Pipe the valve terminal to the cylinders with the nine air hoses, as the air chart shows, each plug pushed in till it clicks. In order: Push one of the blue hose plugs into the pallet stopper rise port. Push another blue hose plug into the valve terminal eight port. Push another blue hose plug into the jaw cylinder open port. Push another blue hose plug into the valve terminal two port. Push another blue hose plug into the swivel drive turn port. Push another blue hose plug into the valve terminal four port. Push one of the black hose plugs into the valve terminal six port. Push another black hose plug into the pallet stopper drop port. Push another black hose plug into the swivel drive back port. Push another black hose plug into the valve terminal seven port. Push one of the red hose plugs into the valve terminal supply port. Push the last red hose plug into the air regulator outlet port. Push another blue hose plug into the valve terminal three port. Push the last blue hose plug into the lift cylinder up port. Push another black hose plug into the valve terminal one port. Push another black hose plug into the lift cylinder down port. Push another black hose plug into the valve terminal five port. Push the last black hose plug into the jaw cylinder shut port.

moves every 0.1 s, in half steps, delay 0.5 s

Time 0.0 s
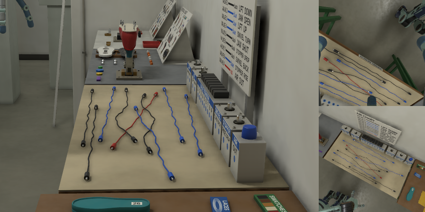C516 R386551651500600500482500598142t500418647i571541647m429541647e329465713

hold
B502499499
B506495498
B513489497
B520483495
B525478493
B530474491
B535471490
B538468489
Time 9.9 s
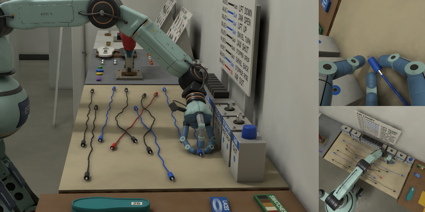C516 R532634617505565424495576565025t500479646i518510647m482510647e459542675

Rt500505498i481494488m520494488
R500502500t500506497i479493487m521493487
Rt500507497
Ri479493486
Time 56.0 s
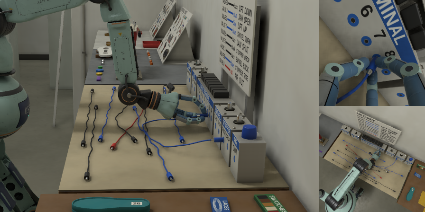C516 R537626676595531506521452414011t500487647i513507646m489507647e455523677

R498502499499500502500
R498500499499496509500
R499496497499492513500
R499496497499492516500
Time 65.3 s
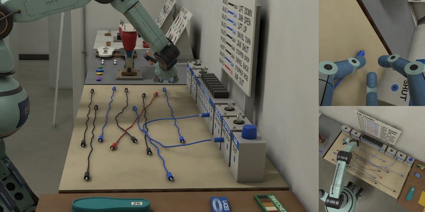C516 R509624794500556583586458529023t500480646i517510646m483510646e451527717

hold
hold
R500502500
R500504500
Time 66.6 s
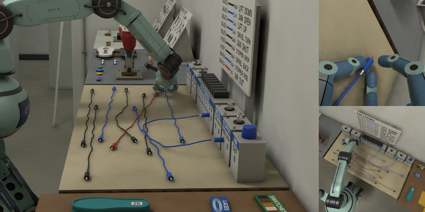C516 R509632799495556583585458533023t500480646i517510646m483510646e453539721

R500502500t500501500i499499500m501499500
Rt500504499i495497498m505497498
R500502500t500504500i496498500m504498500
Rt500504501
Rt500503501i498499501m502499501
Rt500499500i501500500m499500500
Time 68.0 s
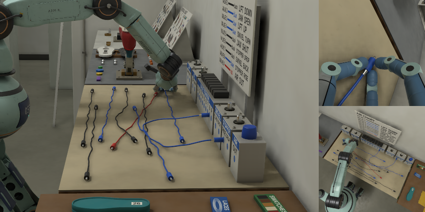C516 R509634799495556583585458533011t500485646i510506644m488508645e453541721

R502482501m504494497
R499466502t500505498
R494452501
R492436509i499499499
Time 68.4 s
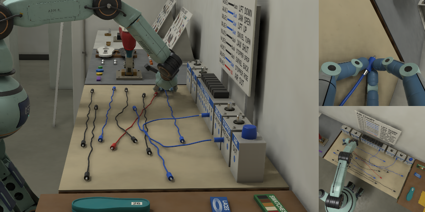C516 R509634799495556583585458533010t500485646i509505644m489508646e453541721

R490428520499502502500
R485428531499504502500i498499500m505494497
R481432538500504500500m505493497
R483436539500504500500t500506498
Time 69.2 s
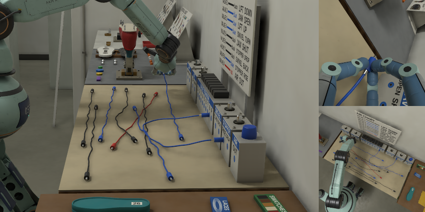C516 R506613804497556583586459531007t500486646i507504643m489508646e447521723

R489432536500506500500t500507497
R492432535500508500500
R492432535500508500500m506491495
R493430533500510500500i499499499m507491495
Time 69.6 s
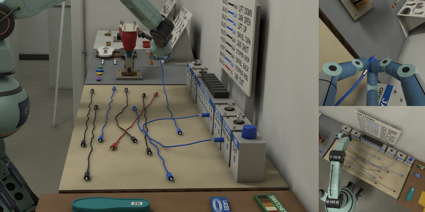C516 R503599813500556583587459528006t500486646i505503642m489508646e442512726

R493432533500510500500t500508496
R494442529500508500500
R495456523500508500500
R498468515
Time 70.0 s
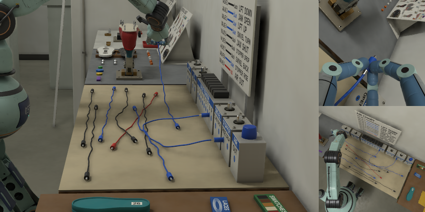C516 R501584820505556583588459523005t500486646i504502642m489508646e435503727

R497478508500502500500
R499488502501502498500
Rm506490495
R500500500
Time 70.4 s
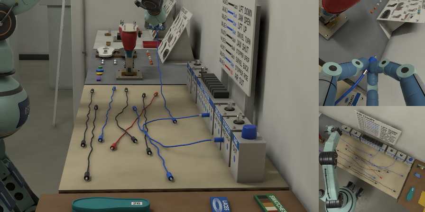C516 R500571827510556582590459517004t500486646i504502641m489508646e430497728

hold
hold
R500506500499504502500
R501512498499508502500t500506497i501501500m504491496
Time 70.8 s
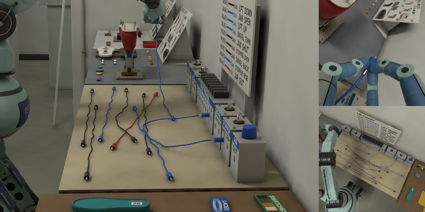C516 R499567829512556582590458515004t500486646i504502641m489508646e429496728

R502522497500514500500i501501501m503491497
R505532496500522500500t501505498i502501502m503492497
R508542495498528499500
R509548494497532501500i501501501
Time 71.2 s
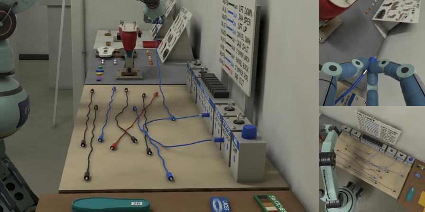C516 R499567829513556582590458515004t500486646i504502641m489507646e429496729

R511550493497536501500t501507497
R512548496498536499500
R510542495498530499500
R510534492498526499500
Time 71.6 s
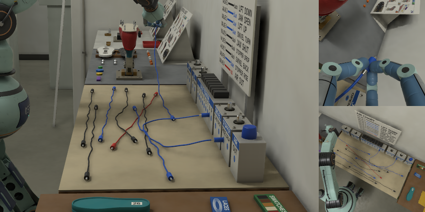C516 R500571828521556580591459505006t500486646i505503642m488507646e428495729

R510530492499524502500
R510532495499522502500
R510528495498520499500
R511526493498520499500
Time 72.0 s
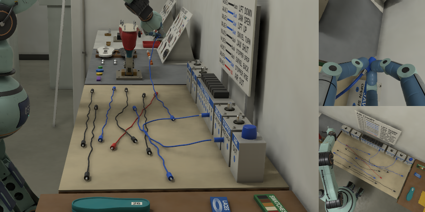C516 R504583826542557570589459480007t500486646i506503643m488507646e426497734

R513530491500524500500
R513538491500530500500
R513546491497534501500
R515544488497536501500
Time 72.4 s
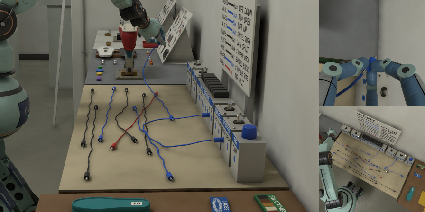C516 R506589825552558563585459467007t500486646i506503643m488507646e426499736

R512540484497536501500
R511538483497536501500
R511538483498538499500
R514538485498538499500
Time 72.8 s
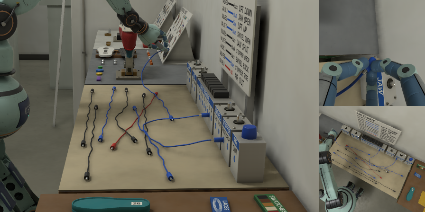C516 R509598823563559550577459450007t500486646i506504643m488507646e426505742

R517540487497536501500
R523546486497536501500
R525548490498532499500
R531544496498524499500
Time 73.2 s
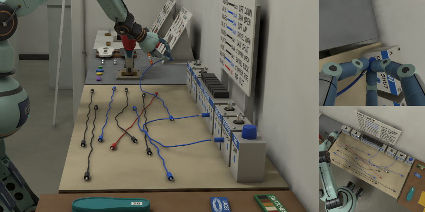C516 R512606819573560533564459435007t500486646i506504643m488507646e426511747

R532532501498516499500
R525522502
R513510501501502498500
R507502500
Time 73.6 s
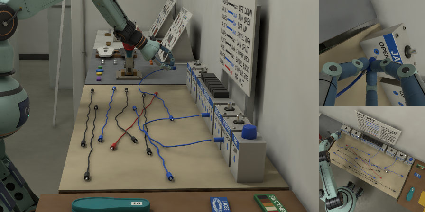C516 R517616815579561508541458419007t500486646i506504643m488506646e426527755

R503500499
hold
hold
Rt500505498m505494497
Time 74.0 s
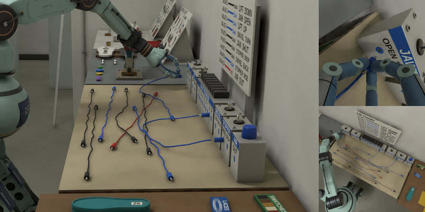C516 R522622815580561500533457416007t500486646i506504643m488506646e428538757

hold
R503498499500496500500
R507498497499492502500
R509498496499490502500
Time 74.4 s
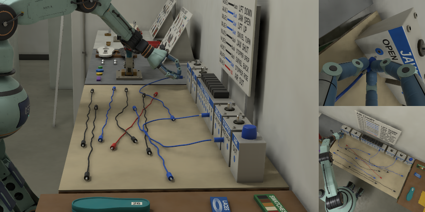C516 R523623815580560500532457416007t500486646i506504643m488506646e428539757

R509500496502492501500
R510500499
R509500501500498500500
R509500501
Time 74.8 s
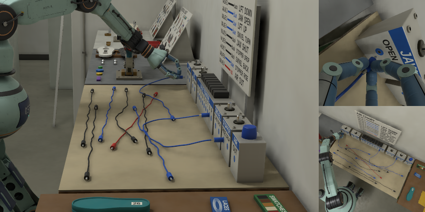C516 R523623815580560501533457416007t500486646i506504643m488507646e428538756

R507500500
R504502500
R507500500
R509500501
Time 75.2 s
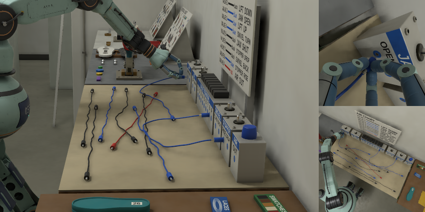C516 R525623814579561505538458418007t500486646i506504643m488507646e430537755

R509500501
R507502500m506496497
R507502500
R507500500t500505498i499499500m508497497
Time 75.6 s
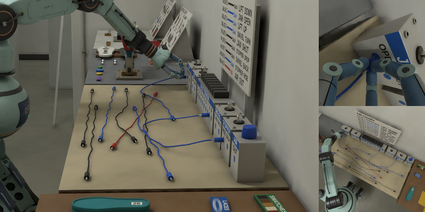C516 R526623815579561505538457418007t500486646i506504643m488506646e430538755

Rt500502499i501500500m504500499
R501500498i500499500m503500499
Rt500502500i499499500
Rt500497502i504503503m497503502
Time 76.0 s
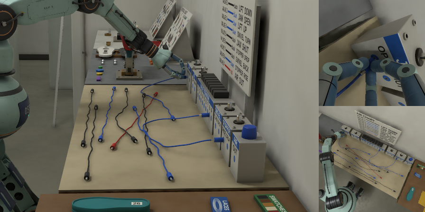C516 R528623815579561505538457418003t500489645i506504643m490504645e430540754

hold
hold
Ri502501501
Rm499500501
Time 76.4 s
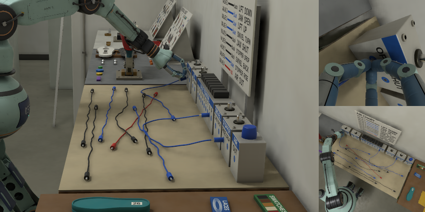C516 R529623815579561505538457418001t500490645i507504644m493504644e431540754

hold
Rt500496500i504502500m496502500
R496500500t500494500i505503500m495503500
R491500499t500497500i503502500m497502500
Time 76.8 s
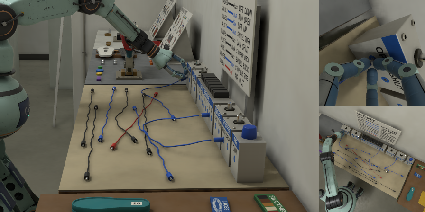C516 R529623815579561505538457418009t500488647i510506647m489506647e431540754

R489502498500502496500t500492500i507504500m493504500
R489506498503502488500t500494500
R494514498504502479500
R499522502505502470500
R501522503505504465500
R498516503506504464500t500501500i499499500m501500500
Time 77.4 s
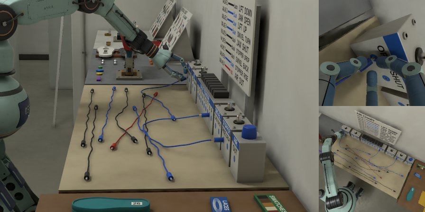C516 R527623814580560505537457418019t500482647i515509646m485509646e430539755

R499510502505502470500t500504499i496497499m504498499
R502508501502500478500t500501500i499499500m501499500
R502506501501500487500
hold
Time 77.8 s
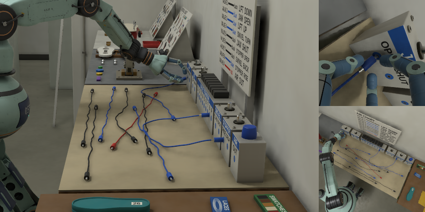C516 R527626814591542505526453416029t500477647i520511646m480511646e429546757

hold
hold
R501502498t500503500i498499500m502499500
R504502498t500504498i496498498m504498498
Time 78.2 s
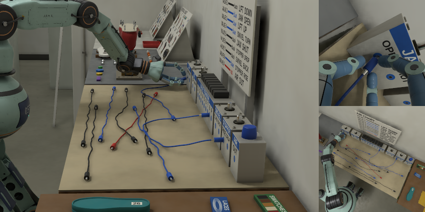C516 R527628815596526505518452414025t500479646i518510646m482510646e427554758

R504502498t500504500i496498500m503498500
Rt500504501m503498501
Rt500502501i498499501
Rt500504501i499500501m503498501
Rt500501500i501501501m505498500
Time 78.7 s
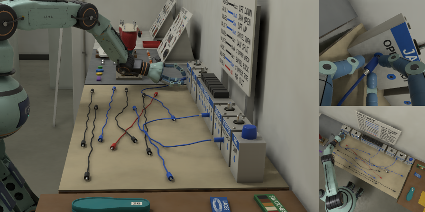C516 R527628814597526505517452414023t500481646i517510646m483510646e427555758

R500498500i502501500m505497500
Rt500507497i492495496m508496496
R502498501t500514493i484490491m515491490
Rt500512494i487492493m511493492
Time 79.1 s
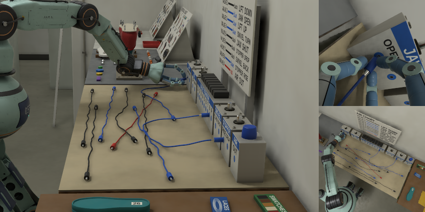C516 R527628814597526505517452414017t500484647i514509646m486508647e428555758

Rt500513493i485491492m512491491
Rt500514493i483490490m514489490
Rt500516491i481488487m517488487
Rt500519489i477486484m520485484
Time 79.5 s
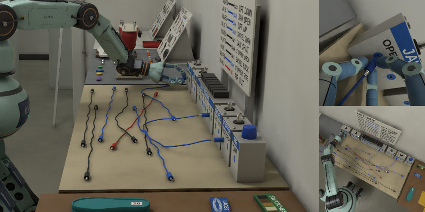C516 R527628814597526505517452414013t500485647i513508646m489507647e428555758

R500500500500500504500t500521488i475484481m522484482
R497498501499500509500
R496496500500498512500m521484483
R496496500501498510500
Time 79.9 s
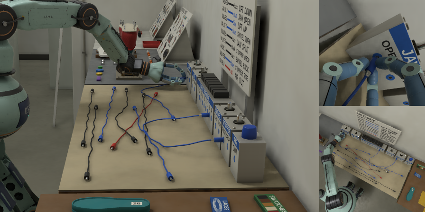C516 R527627814597525505517452414010t500487646i512508646m490507646e428555758

R497496501499500509500
R502496501500500507500t500515492i484490490m515487489
R504494500t500514492i486491491m514487490
hold
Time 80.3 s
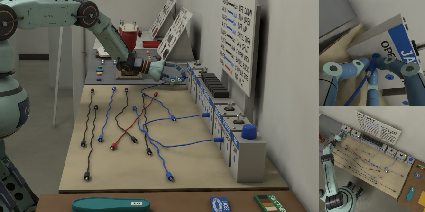C516 R527627815596529505519452414009t500487646i512508645m491507645e428553758

R503500499499500502500t500515492
hold
hold
hold
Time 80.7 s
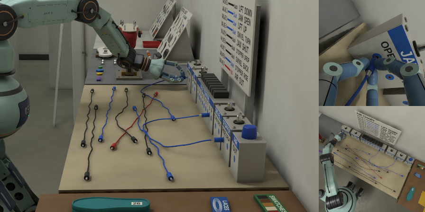C516 R527626815594534506522454414009t500487646i510506645m490506645e428548758

R503502499
R504502500
R506500502t500517491i485490490m515486488
R508500503t500519490i482488488m518484486
R509500501t500521488i480486486m520483484
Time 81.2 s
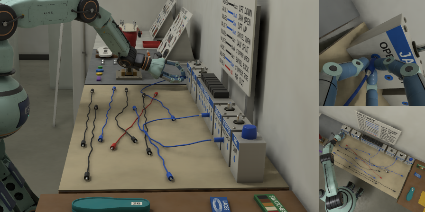C516 R527626815594535506523453415009t500486646i510506645m490506645e428548758

R511502502t500522487i480485485m522483482
R513502501
R513502501
R515502502
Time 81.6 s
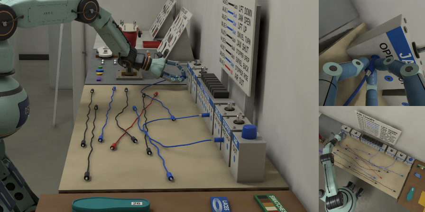C516 R528626815594535506523453415009t500487646i510507644m490505645e428549757

R516502501
R516504501i482485486m522485483
R518504502t500521487i479486484m525488482
R521504501
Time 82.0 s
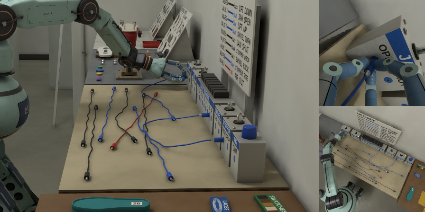C516 R528625815594535506523453415008t500486646i509507644m489504645e428550757

R521504501
R503504499
hold
hold
